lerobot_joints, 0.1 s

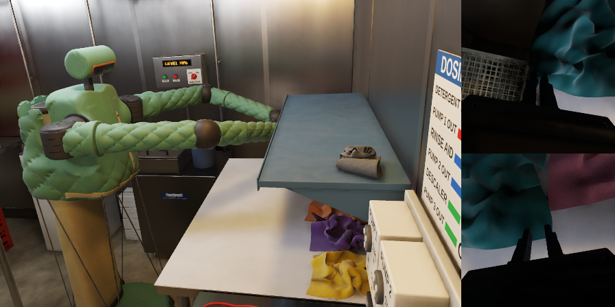R joints 90 -13 -107 58 -103 64 -116, 888 377 927, 39 8 -92, 23 -97 1, 24. L joints 85 70 -97 95 69 -54 37, 860 578 943, 49 4 -87, 7 -100 0, 8. Torso joints 705. Base. Camera 1104 -1336 1646, -29 89 -34, 96 28 -8
{"right_j1.pos": 89.9, "right_j2.pos": -12.7, "right_j3.pos": -106.6, "right_j4.pos": 57.6, "right_j5.pos": -103.2, "right_j6.pos": 64.0, "right_j7.pos": -116.3, "right_grip.pos": 22, "left_j1.pos": 85.1, "left_j2.pos": 70.2, "left_j3.pos": -96.6, "left_j4.pos": 95.1, "left_j5.pos": 69.1, "left_j6.pos": -53.6, "left_j7.pos": 36.8, "left_grip.pos": 7, "t1.pos": 705.4, "forward.pos": 0.0, "left.pos": 0.0, "turn_left.pos": 0.0}

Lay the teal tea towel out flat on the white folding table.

{"right_j1.pos": 89.2, "right_j2.pos": -14.0, "right_j3.pos": -105.4, "right_j4.pos": 54.7, "right_j5.pos": -100.5, "right_j6.pos": 66.0, "right_j7.pos": -119.4, "right_grip.pos": 35, "left_j1.pos": 85.1, "left_j2.pos": 70.2, "left_j3.pos": -96.6, "left_j4.pos": 95.0, "left_j5.pos": 69.1, "left_j6.pos": -53.6, "left_j7.pos": 36.7, "left_grip.pos": 6, "t1.pos": 705.5, "forward.pos": -0.2, "left.pos": 0.0, "turn_left.pos": 0.0}
